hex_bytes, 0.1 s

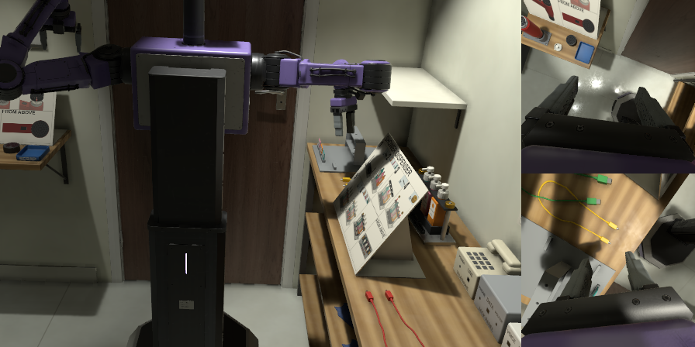R 338 639 1815, 13 97 -20, -73 -5 -69, 56. L -631 375 1766, -15 90 41, 97 7 21, 94. Base. Camera 828, 2 41 91, 100 -5 0

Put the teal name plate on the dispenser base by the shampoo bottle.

70176C8628527EB68D67B800800800800800800000800800800
